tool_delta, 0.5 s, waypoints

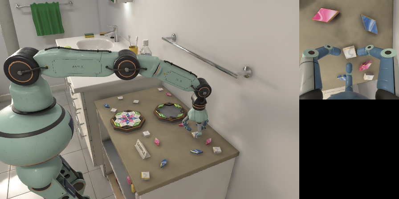R 224 712 882, 0 100 1, 88 1 -47, 44, tips 0 -30 133, 26 15 132, -26 15 132. Base. Camera 732, 0 51 86, 100 1 0

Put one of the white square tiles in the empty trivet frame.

R500500513500500499500t500500500i500500500m500500500 B500500500
